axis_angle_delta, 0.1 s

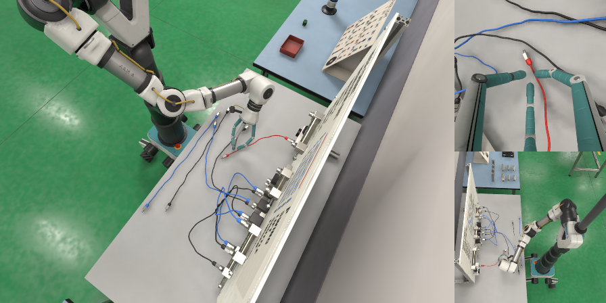R 490 1 48, 2 -58 -81, -2 81 -58, 19, tips 0 -15 200, 14 8 200, -14 8 200. Base. Camera 709 -396 1038, -22 33 -92, 81 59 2

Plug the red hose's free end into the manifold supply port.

position: -0.2 -1.9 -2.0; rotation: -0.42 0.02 -0.91 5.0; thumb: 0.0 0.0 0.0; index: 0.1 0.0 0.0; middle: 0.0 0.0 0.0
base: 0.0 0.0 0.0
